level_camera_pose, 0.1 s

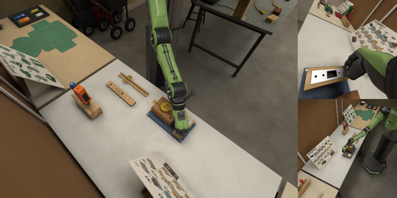R 166 735 290, 0 100 -5, 18 -5 -98, 6, tips 15 37 124, 24 57 125, 7 58 125, -10 40 66. Base. Camera 806, 0 84 54, 100 -1 0
R541684323500600495518495402006t500500500i500500500m500500500r500500500 B500500500

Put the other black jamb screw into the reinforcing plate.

R541683322500600495518495402008t500498500i500502500m500502500
